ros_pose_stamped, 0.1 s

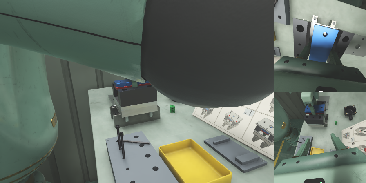R 511 -116 248, -23 67 -70, 95 32 0, 70. L 417 117 143, 0 0 -100, -1 100 0, 56. Base. Camera 265 -479 287, 26 92 -27, 95 -29 -7
right_pose: {position: {x: 0.5109, y: -0.1162, z: 0.2476}, orientation: {x: -0.538, y: -0.750, z: -0.224, w: 0.312}}
right_gripper: {position: 0.0696}
left_pose: {position: {x: 0.4172, y: 0.1168, z: 0.1433}, orientation: {x: 0.006, y: -1.000, z: -0.001, w: 0.000}}
left_gripper: {position: 0.0559}
base: {forward: 0.0000, left: 0.0000, turn_left: 0.000}

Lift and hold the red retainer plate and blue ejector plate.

right_pose: {position: {x: 0.5108, y: -0.1162, z: 0.2476}, orientation: {x: -0.538, y: -0.750, z: -0.224, w: 0.312}}
left_pose: {position: {x: 0.4177, y: 0.1168, z: 0.1468}, orientation: {x: 0.006, y: -1.000, z: -0.001, w: -0.001}}
left_gripper: {position: 0.0457}
base: {forward: 0.0001, left: 0.0002, turn_left: 0.000}
